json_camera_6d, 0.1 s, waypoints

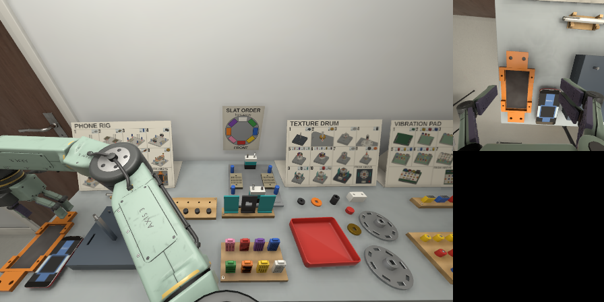R -578 200 503, 1 81 58, 100 -5 5, 108. Base. Head 0 36. Camera 558, 0 -81 -59
{"arm": {"position": [-0.578, 0.200, 0.503], "rotation": [-0.073, -0.578, 0.813, 0.997, -0.051, 0.053], "gripper": 0.108}, "base": [0.000, 0.000, 0.000], "head": [0.001, 0.628]}

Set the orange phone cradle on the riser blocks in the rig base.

{"arm": {"position": [-0.605, 0.216, 0.513], "rotation": [-0.056, -0.586, 0.808, 0.998, -0.033, 0.045], "gripper": 0.108}, "base": [0.000, 0.000, 0.000], "head": [0.017, 0.630]}
